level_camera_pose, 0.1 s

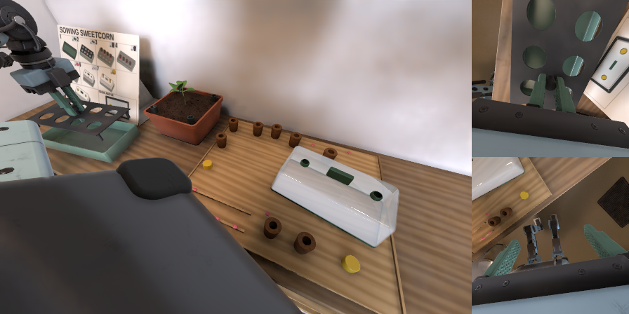R 239 139 -37, 0 100 0, 70 0 -72, 110. L -474 276 444, 0 100 0, 26 0 96, 17. Base. Head 46 48. Camera 410, 0 74 67, 100 0 0
R560535241500600500570500428110 L382569361500600500526500596017 B500500500 E500500

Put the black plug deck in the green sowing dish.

L378574363500600500527500596000
